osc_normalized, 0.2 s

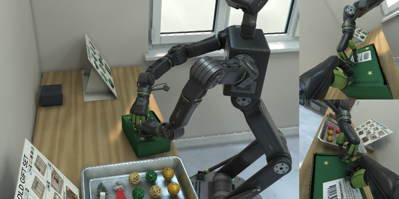R 444 246 894, -5 12 -99, 15 98 11, 5, tips 16 37 124, 21 57 125, 4 57 125, -13 58 122, -27 60 109. L 406 310 895, 23 -33 -92, -76 53 -38, 2, tips 15 -39 124, 23 -56 125, 6 -56 125, -10 -40 66, -22 -39 60. Base. Camera 234 1507 1791, 12 -85 -51, -99 -16 2

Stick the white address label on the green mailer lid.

[0.002, -0.011, -0.027, 0.000, 0.000, 0.000, 0.87, 0.000, 0.000, 0.000, 0.000, 0.000, 0.000, 0.000, 0.000, 0.000, 0.000, 0.000, 0.000, 0.000, 0.000, 0.000, 0.000, -0.002, 0.000, 0.000, 0.000, 0.000, 0.72, 0.000, 0.000, 0.000, 0.000, 0.000, 0.000, 0.000, 0.000, 0.000, 0.000, 0.000, 0.000, 0.000, 0.000, 0.000, 0.000, 0.000, 0.000]
